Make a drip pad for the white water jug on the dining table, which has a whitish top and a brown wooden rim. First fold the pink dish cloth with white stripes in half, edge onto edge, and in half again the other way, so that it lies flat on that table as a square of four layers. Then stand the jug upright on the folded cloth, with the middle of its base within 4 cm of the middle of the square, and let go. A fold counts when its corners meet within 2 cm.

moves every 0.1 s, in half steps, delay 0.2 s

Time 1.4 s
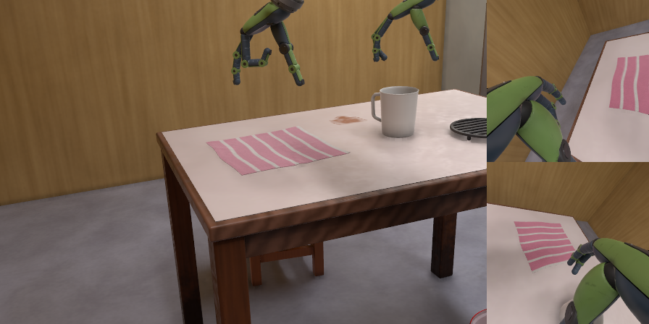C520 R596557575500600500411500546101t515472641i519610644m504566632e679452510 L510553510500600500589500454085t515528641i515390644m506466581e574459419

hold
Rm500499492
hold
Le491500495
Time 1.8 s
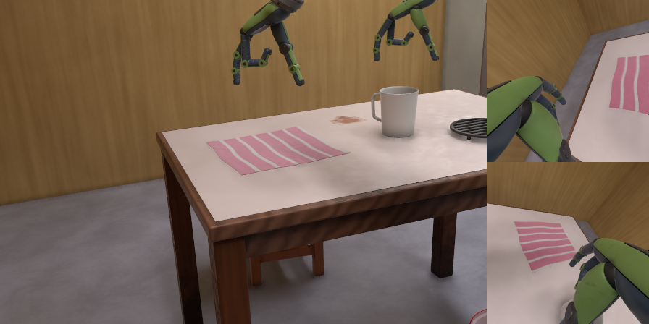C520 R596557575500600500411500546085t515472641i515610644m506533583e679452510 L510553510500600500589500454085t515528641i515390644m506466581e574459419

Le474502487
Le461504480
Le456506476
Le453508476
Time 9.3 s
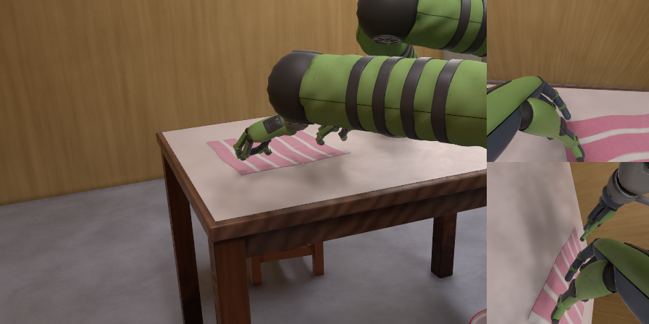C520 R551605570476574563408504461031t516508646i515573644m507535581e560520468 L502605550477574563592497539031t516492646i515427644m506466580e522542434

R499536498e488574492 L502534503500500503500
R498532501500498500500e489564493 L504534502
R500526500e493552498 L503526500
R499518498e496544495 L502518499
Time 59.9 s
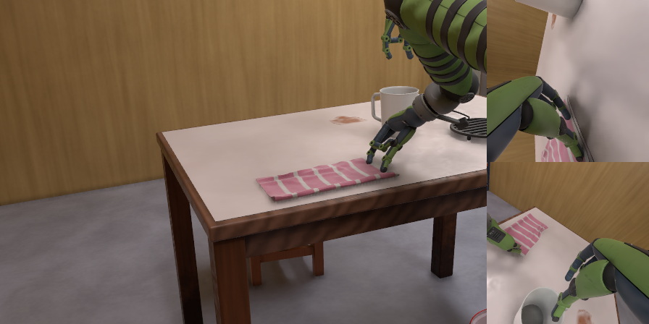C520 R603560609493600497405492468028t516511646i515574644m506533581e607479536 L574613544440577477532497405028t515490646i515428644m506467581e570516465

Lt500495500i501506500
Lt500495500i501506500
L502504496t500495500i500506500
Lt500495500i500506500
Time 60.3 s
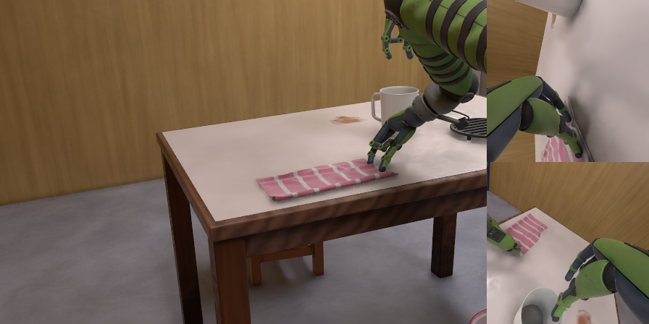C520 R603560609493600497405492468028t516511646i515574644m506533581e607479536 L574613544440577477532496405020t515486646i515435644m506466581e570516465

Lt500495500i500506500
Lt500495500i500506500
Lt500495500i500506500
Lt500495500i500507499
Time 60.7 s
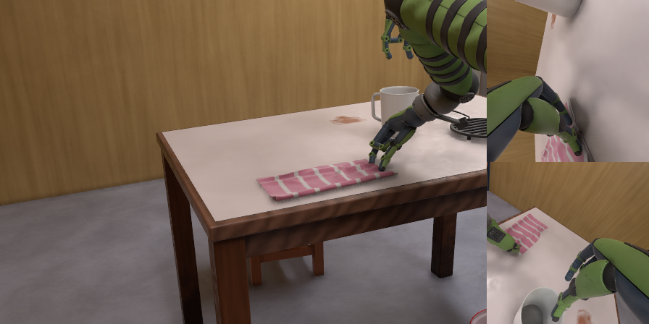C520 R603560609493600497405492468028t516511646i515574644m506533581e607479536 L574613544440577477532496405015t515483646i515440644m506466581e570516465

Lt500495500i500507499
Lt500495500i500507499
hold
Lt500495500i500505500
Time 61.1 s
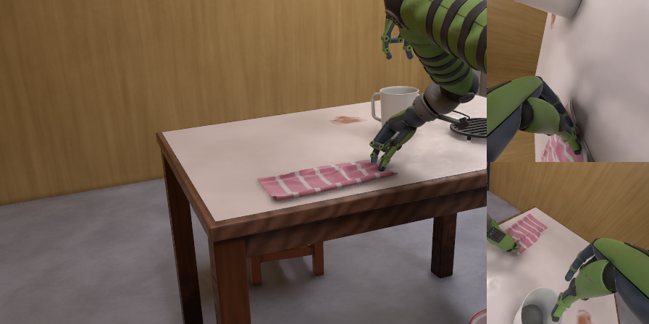C520 R603560609493600497405492468028t516511646i515574644m506533581e607479536 L574614544440577477532496405011t514482646i515447644m506465580e570516465

Lt501500500i500505500
L499504498i500505500
Li500505500
Li500505500
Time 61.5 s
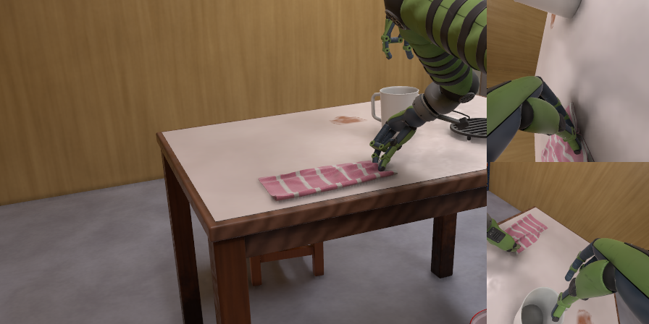C520 R603560609493600497405492468028t516511646i515574644m506533581e607479536 L574614544440577477532496405008t514482646i515453644m506465581e570516465

Li500505500
Lt501486501i502511495m500501498
Lt502472499i505521487m501500496
Lt503462498i506527482
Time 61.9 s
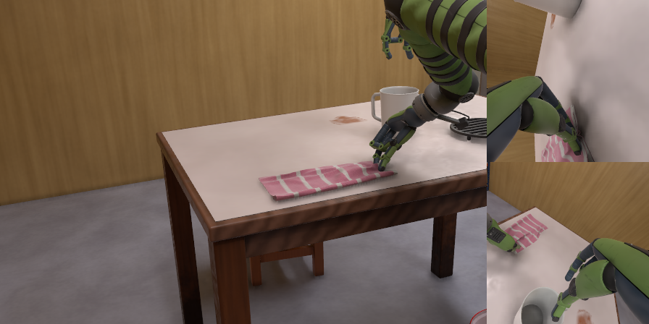C520 R603560609493600497405492468028t516511646i515574644m506533581e607479536 L574614544440577476532496405005t514483647i515459643m506465580e570516465

Lt503463497m501500496
Lm500500496
hold
Lt503464497m500500496
Lm501500496
hold
Lm501500496
hold
L499504496m500500496
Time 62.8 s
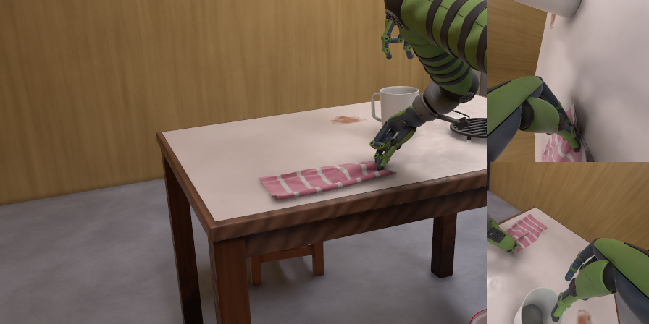C520 R603560609493600497405492468028t516511646i515574644m506533581e607479536 L574614544440577476532496405001t514479647i516461642m506463577e570516465

L495492494503500495500
L488478494506500485500
L478456492509500475500m500500496
R501496494 L470442491512500467500
L467442488514498463500
L469456489515498460500m501500496
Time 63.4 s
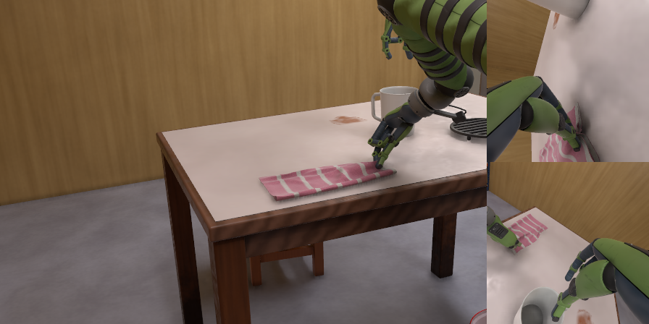C520 R603560609493600497405492468028t516511646i515574644m506533581e607479536 L572609543448583479531496405001t514478647i516461642m506463575e562510459

L471466490513498459500
L469468489513498459500e413496436
L463468486515498458500m500500496
L456468484515498458500
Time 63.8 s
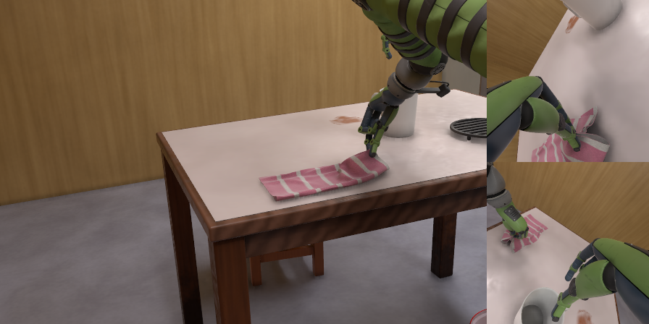C520 R603560609493600497405492468028t516511646i515574644m506533581e607479536 L568603542470594487531496405001t514478647i516461642m506463574e547506448

L454472483513498459500
L458474485513498459500
L459480484513498459500m500500496
L459482484515498458500
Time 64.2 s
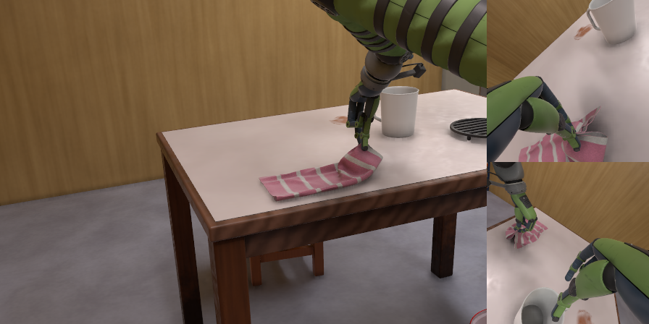C520 R603560609493600497405492468028t516511646i515574644m506533581e607479536 L561598540495600495531497405001t514478647i516461642m506462573e532507435

L458484485515498458500
L458486485513498459500
L456488484513498459500
L456488484513498459500e442576436
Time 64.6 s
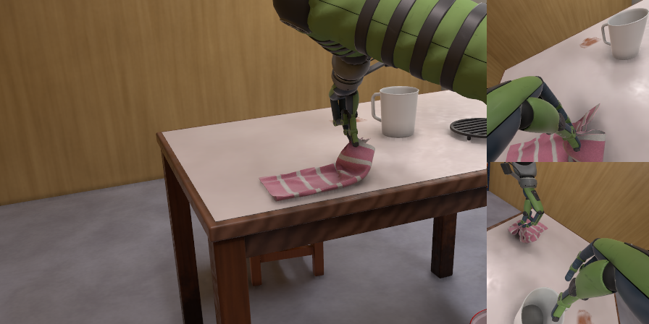C520 R603560609493600497405492468028t516511646i515574644m506533581e607479536 L556595539520598503532497405001t514478647i516461642m506462572e521513423

L454488483515498458500m501500497
L456492484515498458500
L456496484515498458500
L459500484513500459500
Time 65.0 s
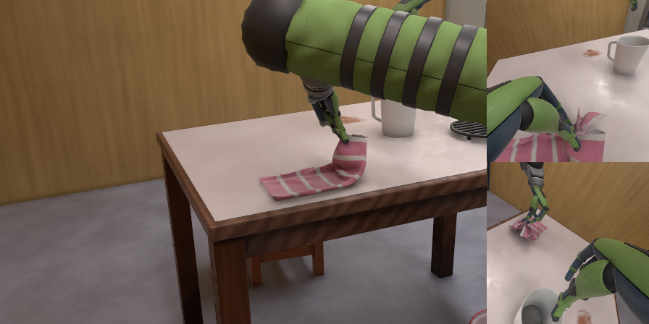C520 R603560609493600497405492468028t516511646i515574644m506533581e607479536 L549592536544589512532496405002t514478647i516461642m506462571e511526412

L451506483513502459500
L441512480512504457500
L435522480512504457500
L435532480512506457500
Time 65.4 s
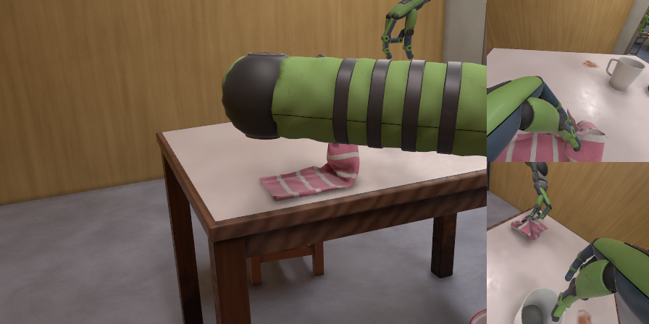C520 R603560609493600497405492468028t516511646i515574644m506533581e607479536 L542592534565574518531496405002t514478647i516461642m507462571e507547403

L437542478513506459500
L437548478513506462500
L435554475510504467500e531598511
L432558475507502474500
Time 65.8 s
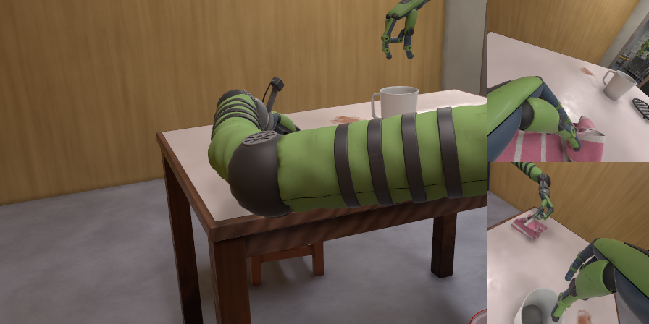C520 R603560609493600497405492468028t516511646i515574644m506533581e607479536 L531597531582553521527496404001t514478647i516461642m507462571e509570401

L439554477505500481500
L447546481504498486500
L458536485503500490500
L469528489501500492500
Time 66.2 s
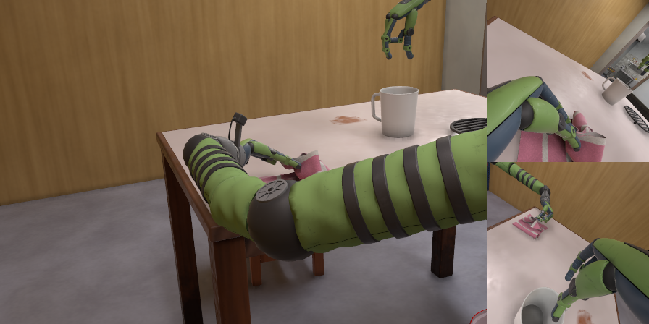C520 R603560609493600498405492468028t516511646i515574644m506533581e607479536 L519606527590539522525496403001t514478647i516461642m507462571e514581404

L483516491
hold
hold
hold
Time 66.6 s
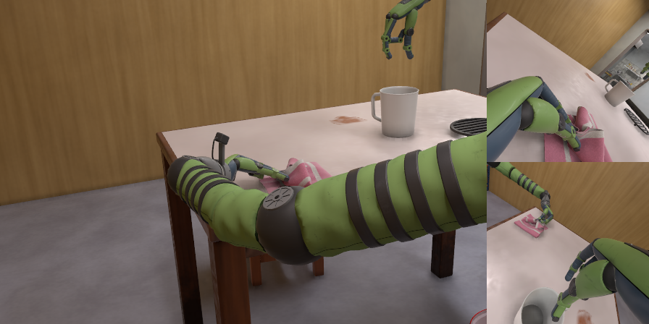C520 R603560609493600498405492468028t516511646i515574644m506533581e607479536 L514611526591534522525496403001t514478647i516461642m507462571e516582406

hold
L498496497500498500500
L495492497500496500500
L491490495502492499500e490492485
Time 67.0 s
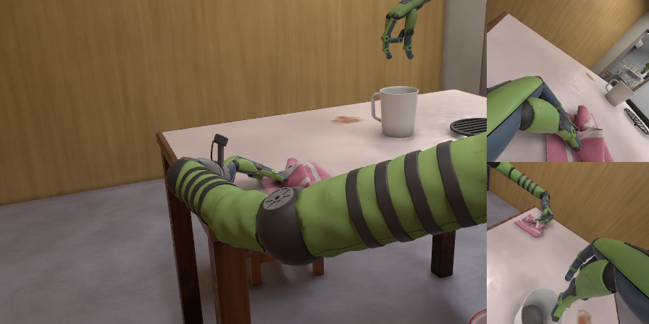C520 R603560609493600497405492468028t516511646i515574644m506533581e607479536 L514611526591534522525496403001t514478647i516461642m507462571e515582406

L489492493502492499500
L488496492
L488498494502498499500
L488500494
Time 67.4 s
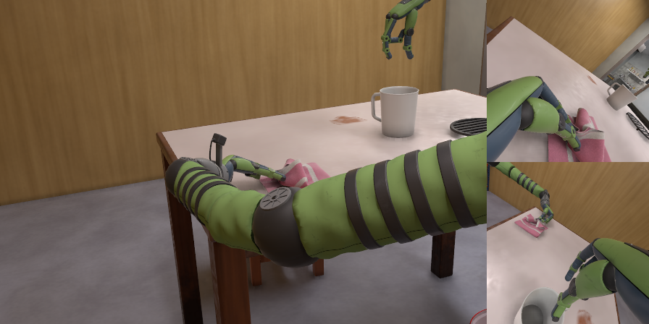C520 R603560609493600497405492468028t516511646i515574644m506533581e607479536 L512610525590534526529496404001t514478647i516461642m506462571e514581403

L492500496
L498500497
hold
hold
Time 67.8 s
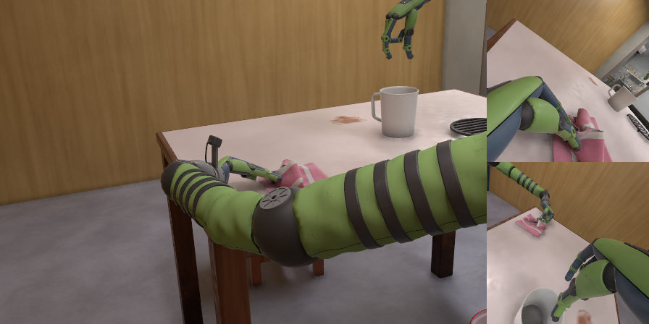C520 R603560609493600497405492468028t516511646i515574644m506533581e607479536 L510610525591533527530496405001t514478647i516460642m506462571e514581404

L500498497
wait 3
Lt503469497i505522486m500501498
Lt501489500i501500496m500503502
Lt501512500i499471502m500502504
Lt501523498i499466502m500505507
Lt499527497i499468502m500503506
Lt499515498i500480500m500502505
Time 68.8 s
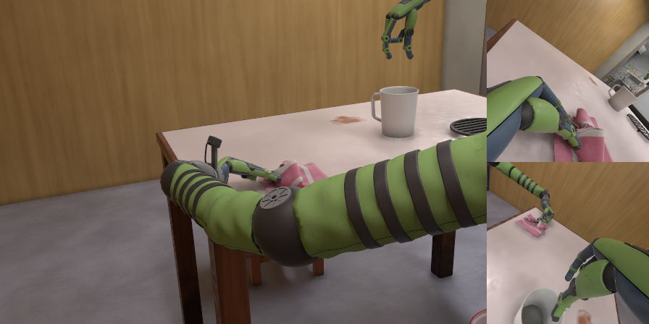C520 R603560609493600497405492468028t516511646i515574644m506533581e607479536 L510610525591533527530496405011t516480648i515446643m506464573e514581404

Lt499504499i500491500m500500503
Lm500500503
hold
hold
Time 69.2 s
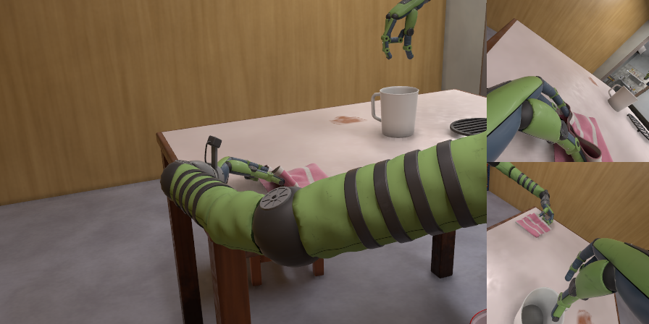C520 R603560609493600497405492468028t516511646i515574644m506533581e607479536 L510610525591533527530496405043t515501645i515419644m506466579e514581404

hold
L500498497
hold
L498498497
L493496495
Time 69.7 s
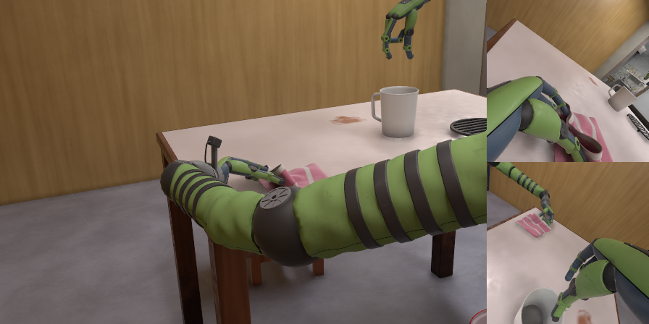C520 R603560609493600497405492468028t516511646i515574644m506533581e607479536 L510610525591533527530496405043t515500645i515419644m506466581e514581404

L489496493
L483494491
L473494488500500503500
L462492484498500504500
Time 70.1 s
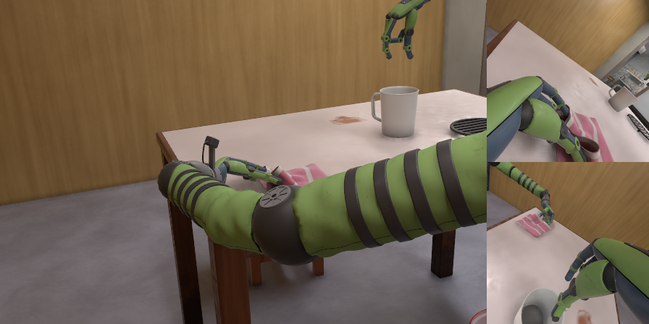C520 R603560609493600497405492468028t516511646i515574644m506533581e607479536 L508610524591533527530496405043t515500645i515419644m506466581e514581404

L458488482497500505500
L459482481496500511500
L465468485495500519500
L473458485491500527500
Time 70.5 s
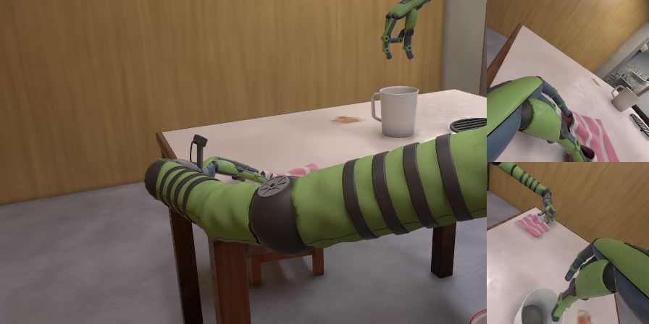C520 R603560609493600498405492468028t516511646i515574644m506533581e607479536 L501609521589536526530496405043t515500645i515419644m506466581e513577406

L483450488489500531500
L490450490491502530500
L494454492491502527500
L495466494495502522500
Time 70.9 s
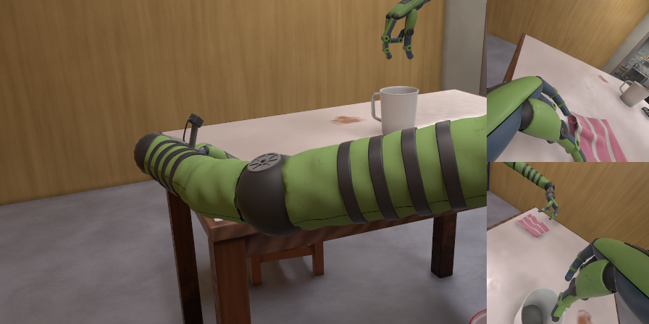C520 R603560609493600497405492468028t516511646i515574644m506533581e607479536 L497602519582553524530496405043t515500645i515419644m506466581e509567402

L499480496497500512500
hold
hold
hold
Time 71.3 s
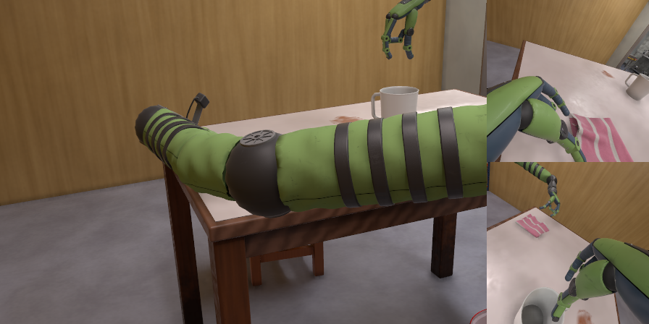C520 R603560609493600497405492468028t516511646i515574644m506533581e607479536 L496598519576561522530496405043t515500645i515419644m506466581e507561400

L511500491498500504500t500495501i501505500
L524506486497500510500t500490501i501511499e493502472
L535510480495500517500t499488501i500513499
L540514476495500519500t500488501i500511500
L543514476493500521500t499495500i499504500
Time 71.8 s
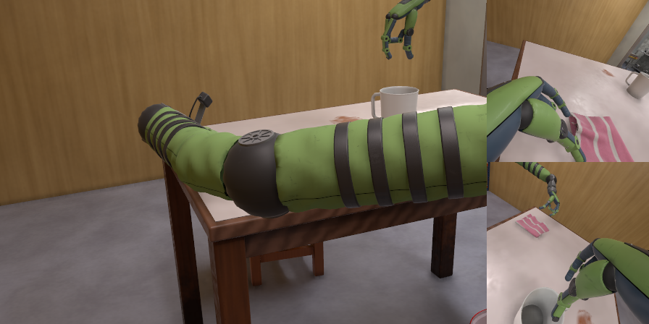C520 R603560609493600497405492468028t516511646i515574644m506533581e607479536 L498599517574564521530496405034t516495646i516426644m506466581e506561395

L545518477493500521500t499495500i500503500
L543524484493500521500t499497500i500503499m500501500
L538528490495500519500t499490501i501510498m501501497
L526530495496500514500t499499500i500500501m500501500
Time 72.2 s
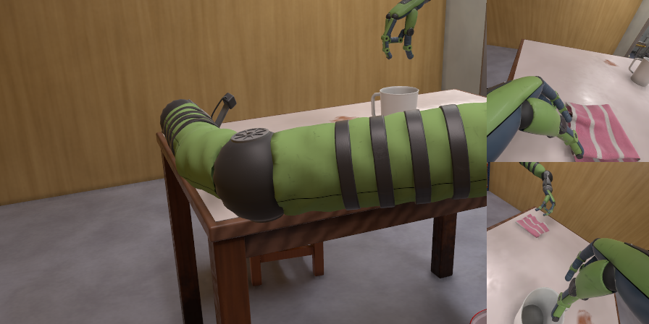C520 R603560609493600497405492468028t516511646i515574644m506533581e607479536 L505603514565574518531496405023t516487646i515434644m506465581e504555388

L516530498t499492501i500505499m500501498
L509524498t499501499i500495501m500502501
L504520499e502520503
Li500496501
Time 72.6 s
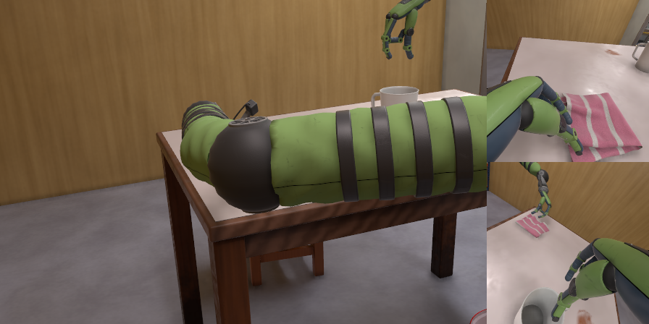C520 R603560609493600497405492468028t516511646i515574644m506533581e607479536 L509609513559579516531496405015t516482647i515439643m506465580e504554387

hold
hold
L501498494t499497500i500502500
L503498490t499495500i500505500
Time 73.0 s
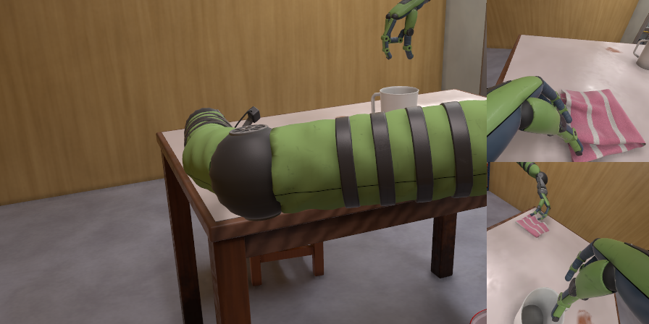C520 R603560609493600498405492468028t516511646i515574644m506533581e607479536 L509611513559579516531496405019t516484647i515435644m506466581e504555387

L504498486
L504498486t499495500i500505500
L504498486t499495500i500505500
L506498488t499495500i500505500
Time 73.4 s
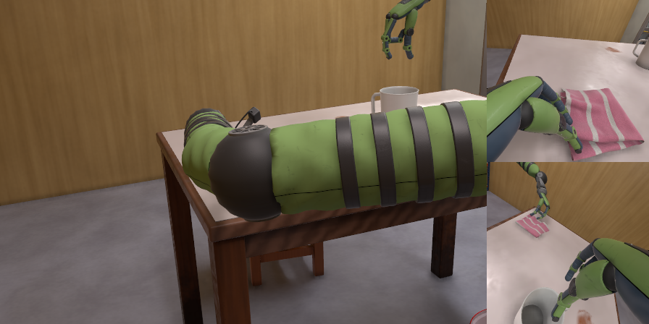C520 R603560609493600497405492468028t516511646i515574644m506533581e607479536 L510611511559579516531496405013t516480647i515440644m506466581e504555385

L504498489t499495500i500505500
L503498490t499495500i500505500
L502498493i500505500
Lt499496500i500505500
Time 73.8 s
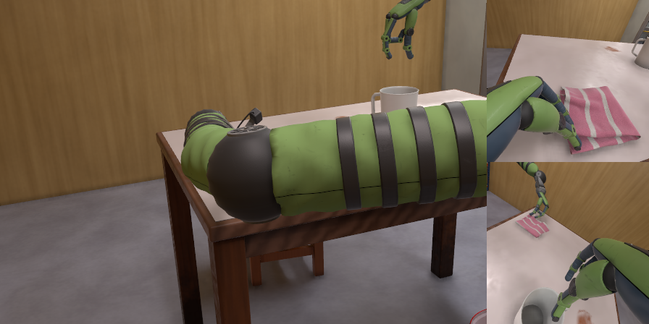C520 R603560609493600497405492468028t516511646i515574644m506533581e607479536 L510611510559579516531496405006t516476647i516445644m506466581e503555383

Lt499496500i500505500
Li500505500
Lt499496499i500506499
Li499506499
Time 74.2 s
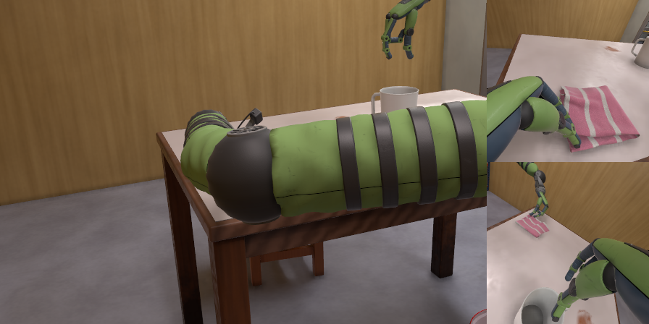C520 R603560609493600498405492468028t516511646i515574644m506533581e607479536 L510611509559579516531496405000t516474647i516451644m506466581e503555383

Lt499496499i500505500
Lt499495499i500504500
Lt498495499
Lt498495499
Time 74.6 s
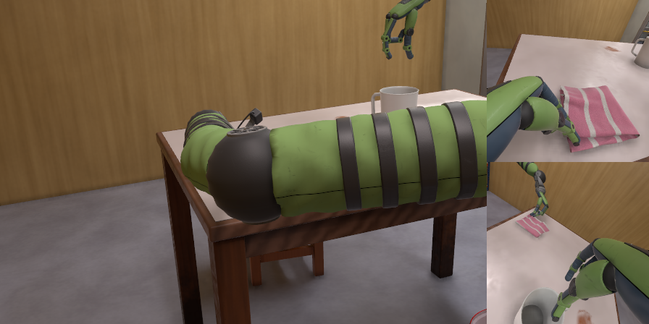C520 R603560609493600498405492468028t516511646i515574644m506533581e607479536 L510611509559579516531496405000t517470646i515456645m506466581e503555383

L499494498t498501500i500492499
L495488497t499507500i500486499
L488480494t499513501i500481500
L485476494t499517500i500481500
L481478495502500496500t499519499i500482500
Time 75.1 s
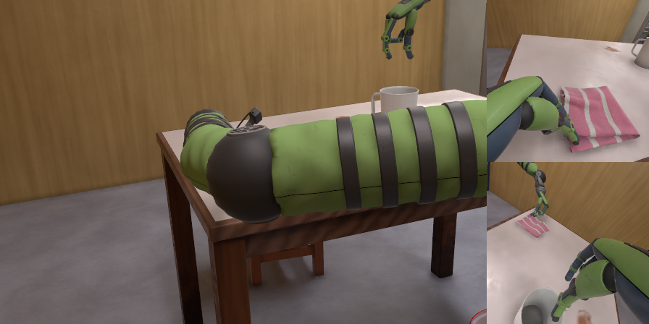C520 R603560609493600498405492468028t516511646i515574644m506533581e607479536 L510610509559579516531496405000t516472646i515447643m506466581e503554383

L476486496504500486500t499519498i500483500
L470494498506498475500t499520497i500482500
L470500501507498464500t499520497i500482500
L472508504509498463500t499518500i500482500
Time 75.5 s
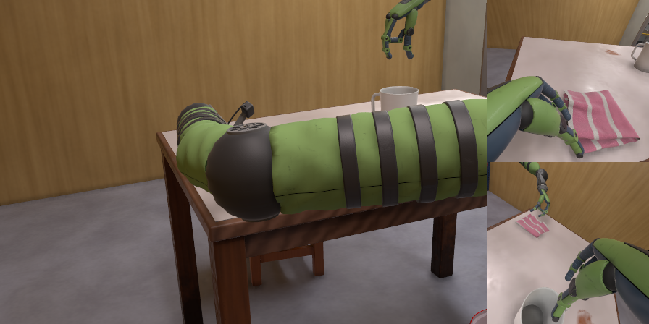C520 R603560609493600498405492468028t516511646i515574644m506533581e607479536 L506606509563576517531496405032t516493646i515424644m506468581e504557383

L481516505510498464500t499518499i500483500
L489522506509498470500t500507500
L497522505505498478500t500509497
L504520505503498485500
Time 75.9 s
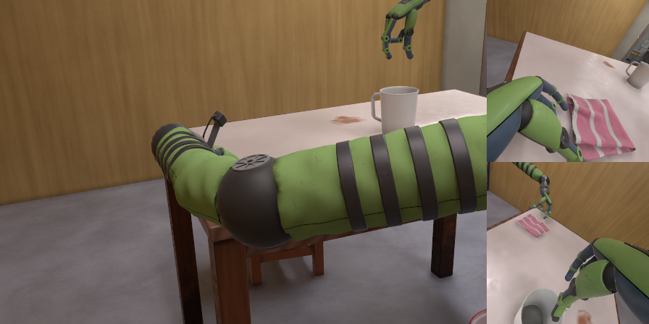C520 R603560609493600498405492468028t516511646i515574644m506533581e607479536 L502607510578559522531494405066t515515645i515401644m506467581e506568388

L505514503503498490500
L506510501
L503504500503500498500e507518505
L502500499502500499500
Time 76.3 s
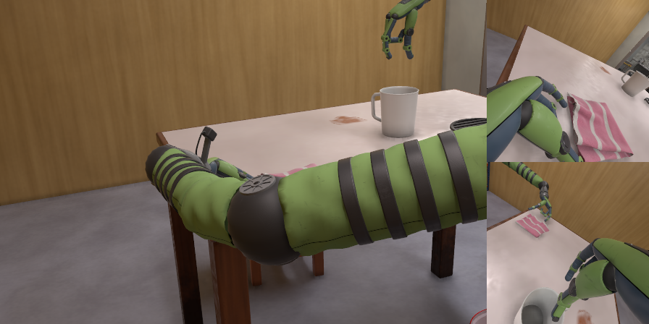C520 R603560609493600498405492468028t516511646i515574644m506533581e607479536 L503611511583551524532493405073t515521643i515398644m506467581e508573390

hold
hold
hold
hold
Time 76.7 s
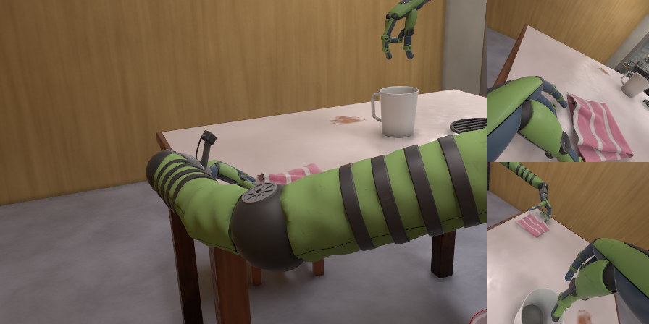C520 R603560609493600498405492468028t516511646i515574644m506533581e607479536 L503611511583550524532493405074t515521643i515398644m506467581e508574390

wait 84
R487500477499504498500
R472502456498508497500e476484460 L502498499
R453504425496514495500e461476431
R441506406495518494500e452472410 L500496500498502501500
R432508395495520494500e451474396
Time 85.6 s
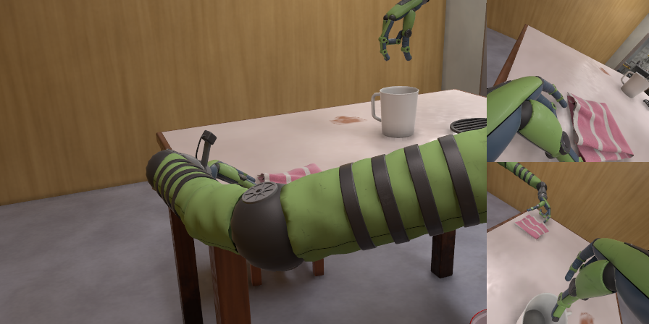C520 R598561603494600496404493472028t516511646i515574644m506533581e604476530 L503611511583550524532493405074t515521643i515398644m506467581e508574390

R430508392494520492500e452478390 L500496500500502503500
R432508391494520492500e455486388 L502498499500502503500
R432508391494520492500e455492385
R432508391494522492500e461496383 L501496502498502501500
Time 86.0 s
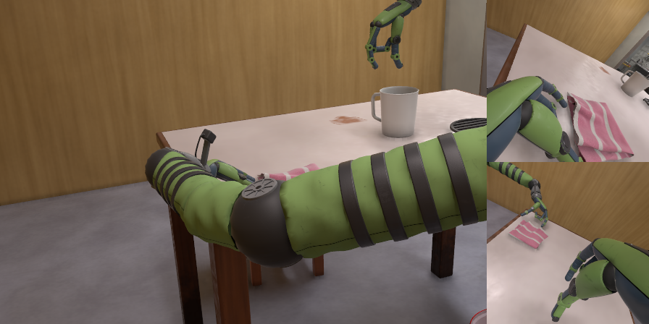C520 R586563584498600494401497485028t516511646i515574644m506533581e595472510 L503611512583551523530493405074t515521643i515398644m506467581e508573391

R430510392494522492500e462502382 L501496502497502502500
R430510392494522492500e467508381 L501496507495506507500
R430514395494522492500e470516381 L499494511493508511500
R428518399493524491500e472524384 L498490517491512515500
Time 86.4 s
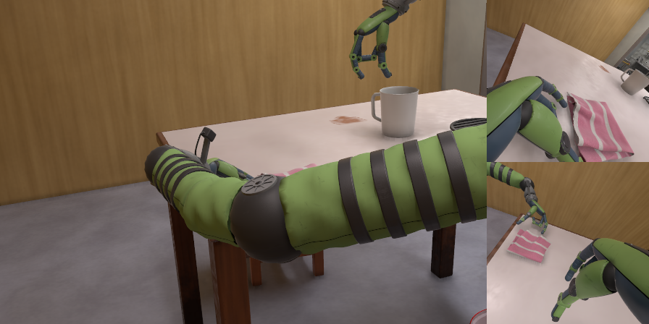C520 R574565564502599490400502498028t516511646i515574644m506533581e589471489 L502611512583553520529492405074t515521643i515398644m506467581e508572393

R425524402491526492500e475530387 L498488520488516517500
R423532406491532495500e477538393 L497488522489518519500
R422538411491538495500e479542397 L499490524488518520500
R421546420489542496500e478548405 L499492524489518519500
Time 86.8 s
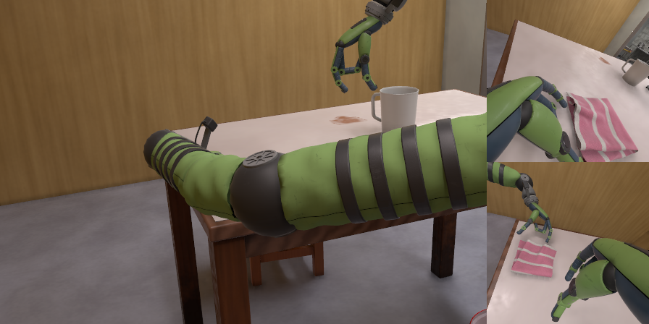C520 R560569546505599484401507515028t516511646i515574644m506533581e584476468 L502610515579561510521488403074t515521643i515398644m506467581e509565402

R419552426489544496500e479552415 L500492523490516516500
R421556432490544497500e481556421 L501494514494512512500
R422556437490544497500e483556427 L502496509496506508500
R423554438490542497500e487558432
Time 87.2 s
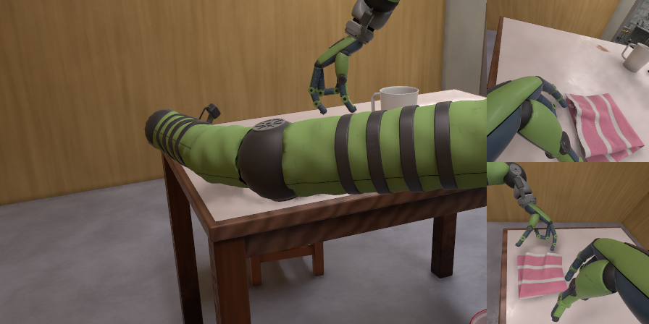C520 R546578532503597477409512539028t516511646i515574644m506533581e581485452 L501609518573569498513484402074t515521643i515398644m506467581e512560413

R423554438489542496500 L502498503500502503500
R426554439491542495500 L501498502498502501500
R430552441492540496500 L502496503498502501500
R439546449493536498500e494548454 L502496503498502501500
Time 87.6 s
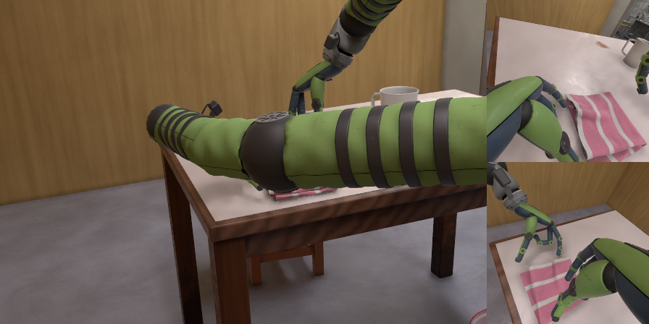C520 R531588521499595470423518561028t516511646i515574644m506533581e579495441 L501609519571570497512483402074t515521643i515398644m506467581e512559415

R449538459494530499500e493544465 L504498502500502503500
R466536473496520498500 L508498501
R480536485 L512500503
R489536493 L517500505
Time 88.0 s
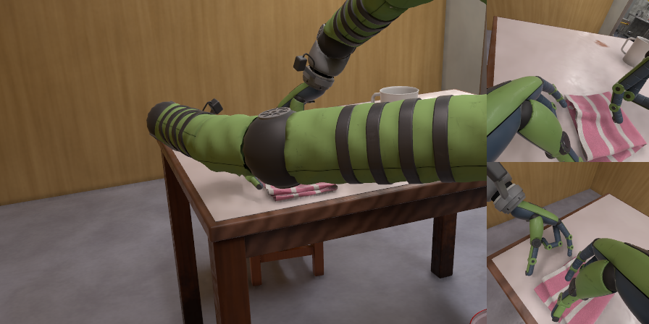C520 R521596513495594467436522574028t516511646i515574644m506533581e578502434 L501609519571571495511483402074t515521643i515398644m506467581e513558416

R493536495 L518500506
R493536495 L519500505
R495536497e487528500 L521500504
R498532497 L520500499
